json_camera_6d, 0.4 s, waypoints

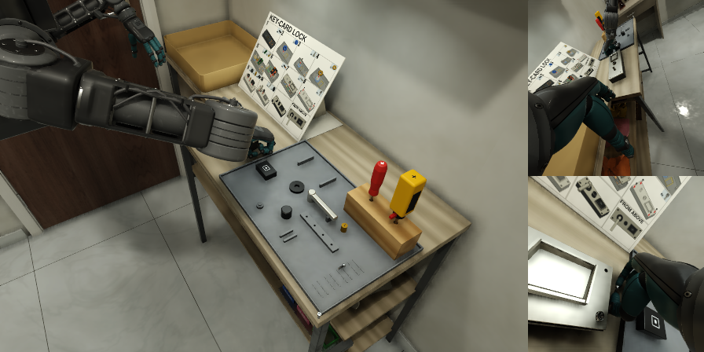R -11 -64 1170, 4 76 65, 90 -31 30, 6, tips 18 31 106, 18 62 108, 6 43 67, -10 41 60. L -427 -423 1312, 0 70 71, -84 -39 39, 96, tips 15 12 123, 21 -106 124, 4 -106 125, -13 -107 122. Base. Camera 783, -1 -71 -71
{"right": {"position": [-0.011, -0.064, 1.170], "rotation": [-0.431, -0.572, 0.698, 0.901, -0.310, 0.303], "gripper": 0.006, "thumb": [0.018, 0.031, 0.106], "index": [0.018, 0.062, 0.108], "middle": [0.006, 0.043, 0.067], "ring": [-0.010, 0.041, 0.060]}, "left": {"position": [-0.427, -0.423, 1.312], "rotation": [-0.546, 0.596, -0.589, -0.838, -0.386, 0.386], "gripper": 0.096, "thumb": [0.015, 0.012, 0.123], "index": [0.021, -0.106, 0.124], "middle": [0.004, -0.106, 0.125], "ring": [-0.013, -0.107, 0.122]}, "base": [0.000, 0.000, 0.000]}

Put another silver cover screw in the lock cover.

{"right": {"position": [0.013, -0.077, 1.178], "rotation": [-0.431, -0.572, 0.698, 0.901, -0.310, 0.303], "gripper": 0.003, "thumb": [0.017, 0.033, 0.105], "index": [0.019, 0.058, 0.106], "middle": [0.006, 0.044, 0.066], "ring": [-0.010, 0.041, 0.060]}, "left": {"position": [-0.427, -0.423, 1.312], "rotation": [-0.546, 0.596, -0.589, -0.838, -0.386, 0.386], "gripper": 0.096, "thumb": [0.015, 0.012, 0.123], "index": [0.021, -0.106, 0.124], "middle": [0.004, -0.106, 0.125], "ring": [-0.013, -0.107, 0.122]}, "base": [0.000, 0.000, 0.000]}
